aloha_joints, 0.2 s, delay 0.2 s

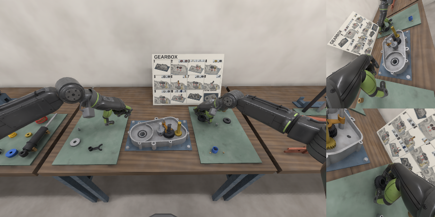R joints 73 45 -85 78 84 -46 -7, 590 -214 7, -3 -2 -100, 78 62 -3, 23, tips 16 21 106, 16 73 107, 6 45 64, -10 42 58, -22 41 52. L joints 77 59 -75 108 89 -59 -8, 479 185 120, 0 0 -100, -58 81 0, 28, tips 16 -17 107, 16 -76 107, 6 -44 74, -10 -41 66, -22 -39 60. Torso joints 338. Base. Head 0 43. Camera 106 0 544, 73 0 -68, 0 -100 0
[1.335, 1.028, -1.306, 1.880, 1.553, -1.024, -0.136, 0.29, 0.016, -0.017, 0.107, 0.016, -0.076, 0.107, 0.006, -0.044, 0.074, -0.010, -0.041, 0.066, -0.022, -0.039, 0.060, 1.272, 0.781, -1.484, 1.356, 1.462, -0.795, -0.128, 0.24, 0.016, 0.021, 0.106, 0.016, 0.073, 0.107, 0.006, 0.045, 0.064, -0.010, 0.042, 0.058, -0.022, 0.041, 0.052, 0.338, 0.000, 0.000, 0.000, -0.001, 0.751]

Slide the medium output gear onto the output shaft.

[1.337, 1.028, -1.305, 1.880, 1.555, -1.026, -0.136, 0.29, 0.016, -0.017, 0.107, 0.016, -0.076, 0.107, 0.006, -0.043, 0.073, -0.010, -0.041, 0.065, -0.021, -0.039, 0.060, 1.290, 0.785, -1.492, 1.364, 1.470, -0.804, -0.123, 0.08, 0.016, 0.023, 0.106, 0.017, 0.070, 0.106, 0.006, 0.045, 0.064, -0.010, 0.041, 0.058, -0.021, 0.041, 0.052, 0.337, 0.000, 0.000, 0.000, 0.001, 0.751]
